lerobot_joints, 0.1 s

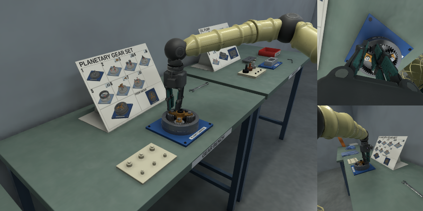R joints 111 37 70 96 106 82 133, 781 -143 79, -1 0 -100, -98 -21 1, 21. Torso joints 538. Base. Camera 292 634 530, 53 -72 -44, -81 -59 0
{"j1.pos": 111.4, "j2.pos": 37.5, "j3.pos": 69.7, "j4.pos": 96.4, "j5.pos": 106.3, "j6.pos": 81.8, "j7.pos": 132.6, "grip.pos": 19, "t1.pos": 537.7, "forward.pos": 0.0, "left.pos": 0.0, "turn_left.pos": 0.0}

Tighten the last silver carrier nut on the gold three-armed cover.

{"j1.pos": 109.7, "j2.pos": 37.0, "j3.pos": 71.5, "j4.pos": 94.5, "j5.pos": 105.3, "j6.pos": 83.0, "j7.pos": 107.3, "grip.pos": 24, "t1.pos": 537.3, "forward.pos": 0.0, "left.pos": 0.0, "turn_left.pos": 0.0}
